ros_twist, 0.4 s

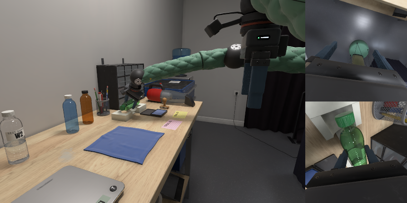R 1179 -245 65, 45 -28 -85, 88 0 47, 51. L 605 215 261, 0 0 -100, 0 -100 0, 110. Camera 659 604 336, 38 -89 -25, -92 -39 -1

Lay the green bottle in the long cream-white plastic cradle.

right_twist: {linear: {x: -0.001, y: 0.000, z: -0.024}, angular: {x: 0.00, y: 0.00, z: 0.00}}
right_gripper: {position: 0.046}
left_twist: {linear: {x: 0.000, y: 0.000, z: 0.000}, angular: {x: 0.00, y: 0.00, z: 0.00}}
left_gripper: {position: 0.110}
